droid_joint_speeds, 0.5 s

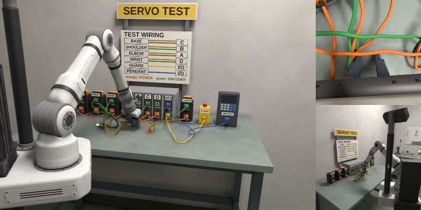R joints -57 45 102 -33 10 45, 421 519 16, 30 29 -91, 70 -72 0, 26. Torso joints 535. Base. Camera 198 -933 557, 23 94 -27, 97 -23 2

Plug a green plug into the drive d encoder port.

[0.00, -0.06, 0.00, 0.17, 0.06, -0.17, 0.76, 0.000, 0.000, 0.000, 0.000]
